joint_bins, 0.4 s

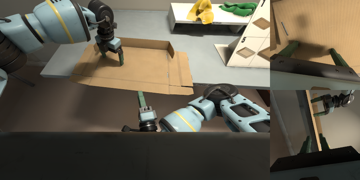R joints 94 16 -121 130 -44 -115 8, 401 -23 1, 98 19 0, 0 0 100, 30. L joints 125 21 -95 71 -87 86 -160, 620 124 15, 0 0 -100, -50 -86 0, 110. Torso joints 304. Base. Head 0 60. Camera 210 0 387, 50 0 -87, 0 -100 0

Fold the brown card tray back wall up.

117 148 156 119 127 165 121 69 128 128 128 128 128 128 128 255 128 128 128 128 128 128
